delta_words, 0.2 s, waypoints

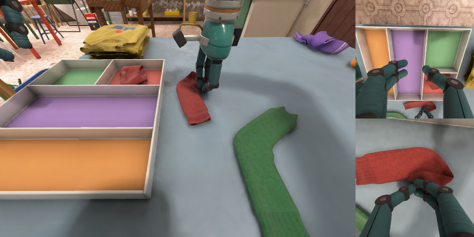R 72 197 285, -1 100 5, -12 -5 99, 0, tips 0 -6 143, 12 5 144, -12 5 144. L -273 75 223, 0 100 1, 3 -1 100, 30, tips 0 24 146, 12 -23 147, -12 -22 147. Base. Head 0 49. Camera 213, 0 75 66, 100 0 0

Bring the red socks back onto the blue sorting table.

R up 10 away 4 tipnear 1 cw 5 open 1t500501499i500500501m500499500 L up 1 tipaway 0 open 1t500500500i500500500m500500500 B500500500
